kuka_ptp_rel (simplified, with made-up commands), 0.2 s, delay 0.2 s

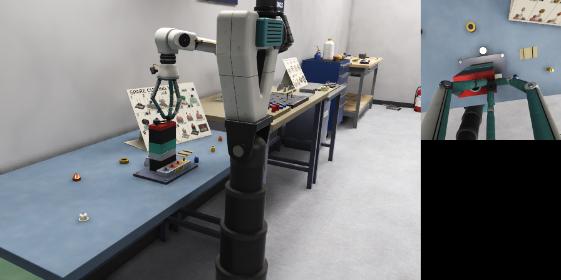R joints 67 61 -69 134 82 -98 -160, 437 -229 214, 0 0 -100, -63 -78 0, 17, tips 0 -15 198, 13 8 199, -14 7 199. Torso joints 424. Base. Camera -382 926 548, 46 -84 -29, -87 -49 3

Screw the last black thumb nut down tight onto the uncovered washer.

PTP_REL {A1 -0.39, A2 -0.06, A3 0.46, A4 0.13, A5 -0.17, A6 -0.29, A7 22.22}
GRIP(24.3)
